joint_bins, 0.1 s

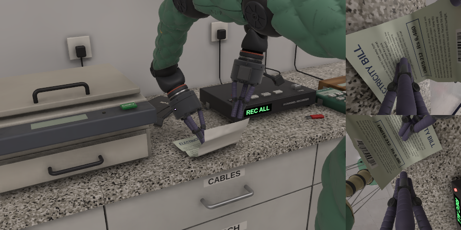R joints -20 44 21 84 -6 34 -80, 516 87 93, -5 27 -96, 97 25 2, 6. L joints 9 72 -1 62 -8 80 -66, 538 176 18, -55 -24 -80, -73 -32 60, 2. Torso joints 337. Camera -222 590 454, 85 -36 -38, -40 -91 -4

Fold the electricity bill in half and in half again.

130 136 127 119 135 123 111 0 128 128 128 128 128 128 128 0 128
